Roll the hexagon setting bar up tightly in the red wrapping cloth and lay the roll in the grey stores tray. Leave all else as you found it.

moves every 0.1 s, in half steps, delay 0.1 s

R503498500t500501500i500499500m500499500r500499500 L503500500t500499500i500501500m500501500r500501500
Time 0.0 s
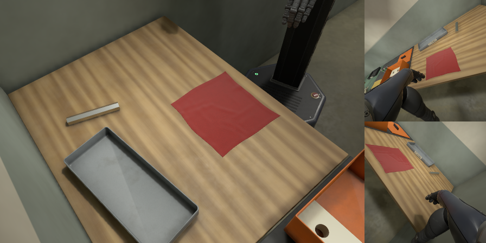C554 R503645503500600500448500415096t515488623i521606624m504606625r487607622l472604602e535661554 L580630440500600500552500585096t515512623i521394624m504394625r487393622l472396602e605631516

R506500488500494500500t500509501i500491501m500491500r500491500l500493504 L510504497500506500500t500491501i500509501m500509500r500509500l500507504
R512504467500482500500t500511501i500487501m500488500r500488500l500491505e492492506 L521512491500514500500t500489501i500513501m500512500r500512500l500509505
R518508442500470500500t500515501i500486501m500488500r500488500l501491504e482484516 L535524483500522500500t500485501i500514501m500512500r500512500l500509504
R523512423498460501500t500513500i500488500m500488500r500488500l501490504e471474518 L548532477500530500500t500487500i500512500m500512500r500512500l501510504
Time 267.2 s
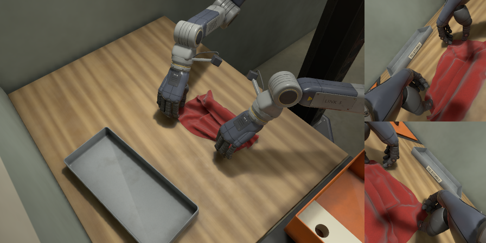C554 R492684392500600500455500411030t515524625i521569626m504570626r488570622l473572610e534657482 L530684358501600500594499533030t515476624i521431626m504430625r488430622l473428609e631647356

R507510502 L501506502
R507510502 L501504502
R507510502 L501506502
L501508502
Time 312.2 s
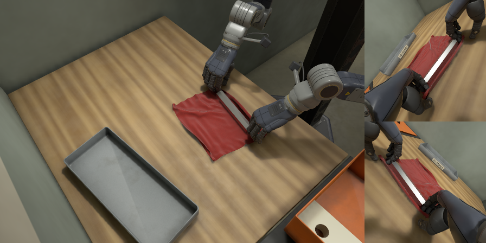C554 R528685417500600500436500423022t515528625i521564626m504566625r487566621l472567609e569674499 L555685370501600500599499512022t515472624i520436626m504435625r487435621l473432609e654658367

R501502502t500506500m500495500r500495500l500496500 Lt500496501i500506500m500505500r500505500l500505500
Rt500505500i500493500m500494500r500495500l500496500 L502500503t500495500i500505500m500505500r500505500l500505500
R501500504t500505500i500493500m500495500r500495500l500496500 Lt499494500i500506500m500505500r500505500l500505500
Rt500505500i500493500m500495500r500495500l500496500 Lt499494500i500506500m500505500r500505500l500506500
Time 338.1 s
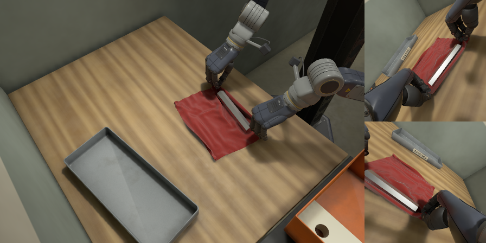C554 R526680416500600500412500452000t514546622i518557627m503552625r487547622l472549609e562673493 L553679369501600500599499512000t516460625i522448626m505450626r487453622l472452610e651655363

R494494499t505525487m501491496 L496494498
R490490497 L492492496
R486490496 L488494494
R485490494i498476490 L484494492
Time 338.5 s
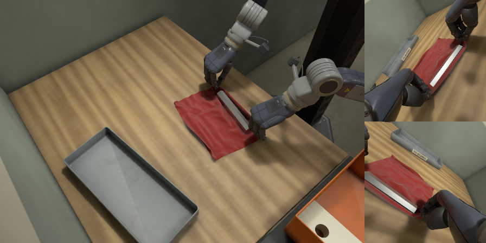C554 R524679415500600500412500452000t515546622i521557627m503551625r487547622l472549609e560672492 L552678368501600500599499512000t516460625i522448626m505450626r487453622l472452610e650654362

R485492494 L480492490
R482494494 L477494487
R481496492t504526486m502492496 L476496486
R481498492 L474498487
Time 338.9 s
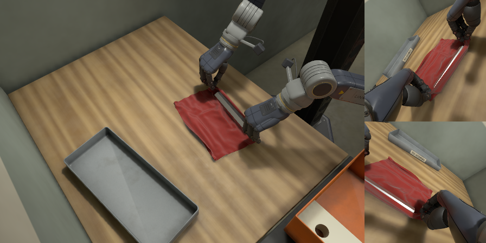C554 R520678413500600500412500452000t516545622i523556627m503550625r487547622l472549609e557671490 L547677365501600500599499512000t516460625i522448626m505450626r487453622l472452610e646652360

R481498492 L473498485
R481500492 L473500485
R483502491 L474504487
R483504491 L477504487
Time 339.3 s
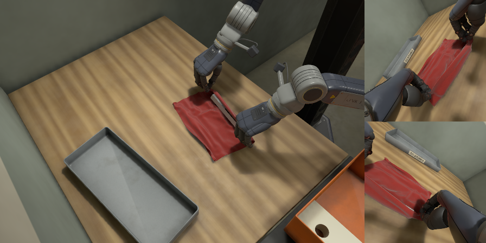C554 R516678411500600500412500452000t516545622i523556627m505550625r487547622l472549609e554670488 L541678362501600500599499512000t516460625i522448626m505450626r487453622l472452610e641650358

R484504492 L480506490
R488504494 L484506492
R493504498 L489504496
R497504500 L493504498
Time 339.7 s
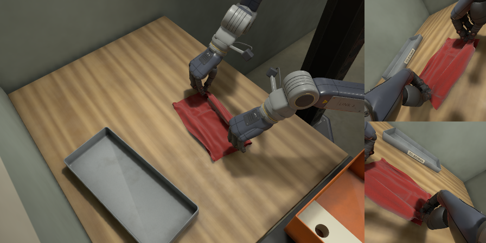C554 R512679409500600500412500452000t516545622i523556627m505550625r487547622l472549609e552669487 L536679359501600500599499512000t516460625i522448626m505450626r487453622l472452610e637649357

L499502498498500501500
hold
hold
R497498500 L497500500
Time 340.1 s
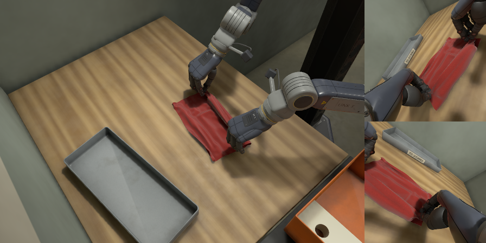C554 R512680409500600500412500452000t516545622i523556627m505550625r487547622l472549609e552669487 L536680359501600500599499512000t516460625i522448626m505450626r487453622l472452610e636649357

R493498498 L493500498e492490493
R488500494 L489498496
R484500492 L487498493
R480498490 L484498492
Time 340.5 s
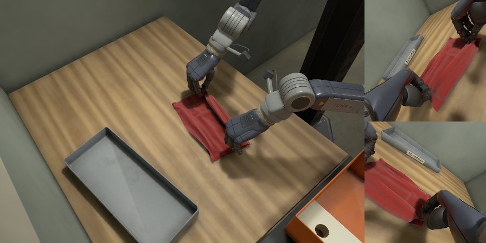C554 R510680408500600500412500452000t516545622i523556627m505550625r487547622l472549609e551668486 L534680358501600500599499512000t516460625i522448626m505450626r487453622l472452610e635647356

R480498490 L481498492
R481500492 L483500491
R483500491 L484502492
R485502491 L487502493
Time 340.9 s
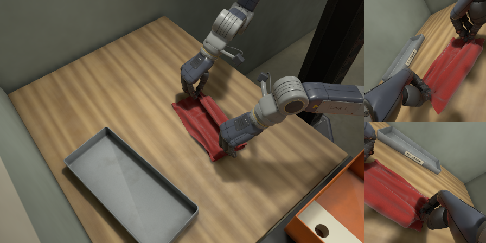C554 R505680405500600500412500452000t516545622i523556627m505550625r487547622l472549609e548667485 L529680356501600500599499512000t516460625i522448626m505450626r487453622l472452610e631646355

R488502494 L488502494
R492502499 L492502496
R496504501 L496502498
R498502501 L500502500
